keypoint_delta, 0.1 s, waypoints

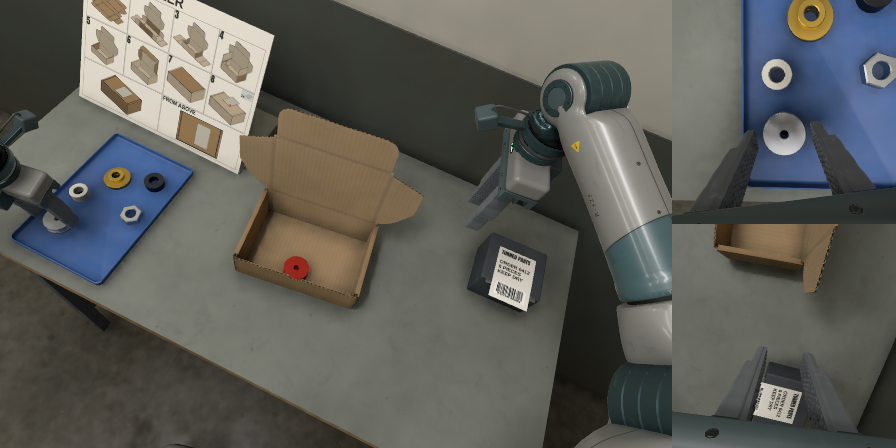R 312 570 370, -5 100 1, 27 0 96, 39. L -427 769 418, 4 99 13, 96 0 -27, 61. Camera 806, 12 86 49, 99 -14 0

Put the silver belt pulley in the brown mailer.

R500500501502501498501501498 L499519499496501502505500501
